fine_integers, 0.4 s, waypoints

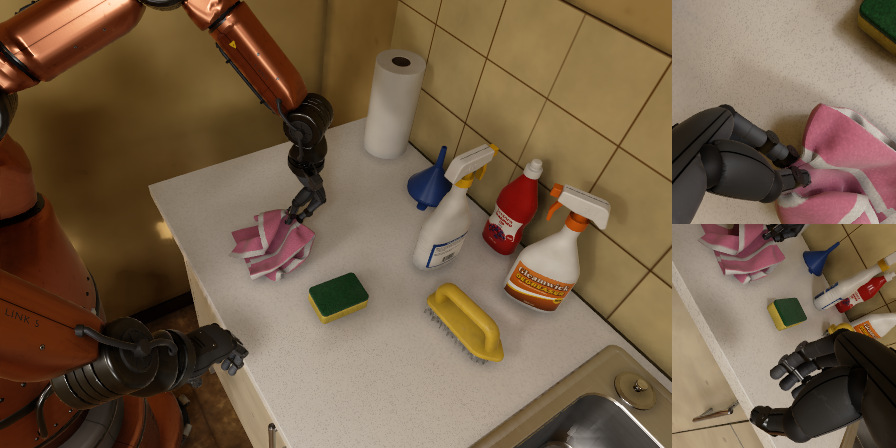R 450 -30 141, 0 0 -100, 47 88 0, 27, tips 13 19 105, 18 59 105, 3 59 105, -11 59 102. L 464 331 69, -44 -43 -79, -57 -55 61, 0, tips 13 -31 105, 18 -43 106, 7 -43 106, -11 -38 102. Camera 631 -305 768, -9 68 -73, 97 22 8
44980,-2991,14130,7602,30465,50,2699,1264,1928,10475,1783,5899,10539,335,5876,10540,-1061,5892,10200,46426,33094,6921,23155,-9793,-3321,0,1336,-3115,10515,1810,-4263,10568,706,-4255,10554,-1076,-3820,10211

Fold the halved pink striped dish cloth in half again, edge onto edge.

44953,-3012,14137,7601,30469,50,2723,1232,1874,10442,1779,5973,10501,330,5943,10541,-1100,5890,10166,49395,35716,3099,23155,-9796,-3287,0,1637,-6223,8936,1529,-2411,9611,412,-3400,10077,-1073,-3897,10204
